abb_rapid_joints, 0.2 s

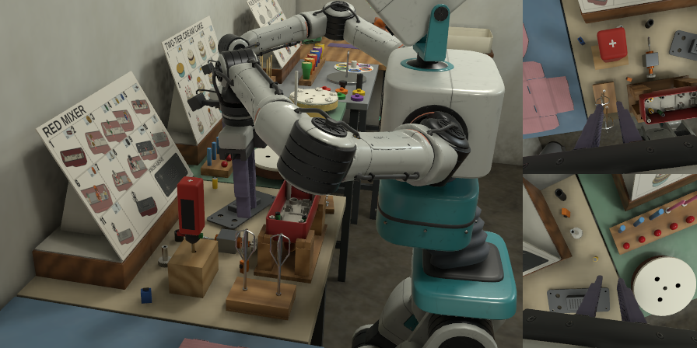R joints 111 37 -115 85 -72 81 -106, 521 -229 937, -1 0 -100, -52 -86 1, 32. L joints 117 58 -98 117 112 -98 58, 368 247 1018, -6 -1 -100, -1 -100 1, 29. Torso joints 332. Base. Camera 114 1247 1549, 20 -89 -41, -97 -23 1
T_ROB_R: MoveAbsJ [111.1,37.5,-114.9,85.4,-72.0,80.8,-106.1], vmax, fine, tool0;
T_ROB_R: g_MoveTo 31.6;
T_ROB_L: MoveAbsJ [116.8,58.1,-98.3,116.7,112.3,-97.8,58.5], vmax, fine, tool0;
T_ROB_L: g_MoveTo 28.8;
Set_torso [331.5];
Set_base [0.0,0.0,0.0];

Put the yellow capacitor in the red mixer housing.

T_ROB_R: MoveAbsJ [105.6,31.0,-114.9,76.3,-72.9,77.5,-103.8], vmax, fine, tool0;
T_ROB_L: MoveAbsJ [119.0,66.7,-96.5,117.9,110.9,-102.5,52.3], vmax, fine, tool0;
